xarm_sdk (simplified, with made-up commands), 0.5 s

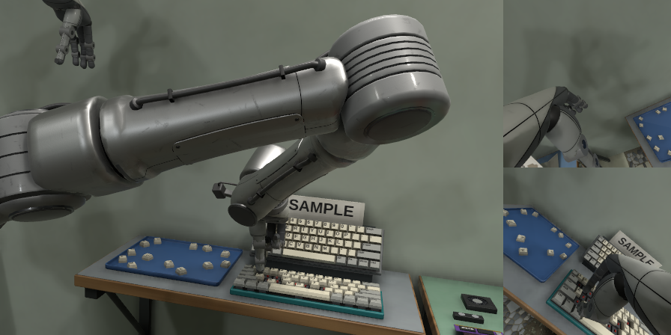R 473 -490 68, 0 0 -100, 99 -12 0, 11, tips 15 31 134, 16 70 136, 7 47 80, -11 43 71. L 582 -67 442, 0 0 -100, -100 0 0, 104, tips 9 10 133, 25 -112 135, 6 -113 135, -11 -113 131. Base. Camera -398 -495 407, 98 4 -17, 5 -100 6
right.set_servo_cartesian([473.1, -490.3, 67.8, -180.0, 0.1, 83.2])
right.set_gripper_position(88)
right.move_thumb(15.4, 31.5, 134.0)
right.move_index(16.2, 69.8, 135.5)
right.move_middle(7.1, 47.0, 80.0)
right.move_ring(-10.5, 43.4, 71.1)
left.set_servo_cartesian([582.5, -67.1, 442.2, 179.9, 0.1, -90.0])
left.set_gripper_position(850)
left.move_thumb(8.8, 9.9, 133.1)
left.move_index(24.9, -112.5, 134.8)
left.move_middle(6.5, -112.6, 135.3)
left.move_ring(-11.4, -113.2, 131.3)
base.move(0.0, 0.0, 0.0)

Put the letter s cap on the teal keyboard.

right.set_servo_cartesian([547.2, -411.4, 64.1, -180.0, -0.2, 111.0])
right.move_thumb(15.9, 31.5, 134.0)
right.move_index(15.7, 70.0, 135.5)
right.move_middle(7.0, 47.0, 79.4)
right.move_ring(-10.5, 43.4, 70.3)
left.set_servo_cartesian([583.6, -67.2, 441.5, 179.8, 0.1, -90.0])
base.move(-0.1, 0.1, 0.0)
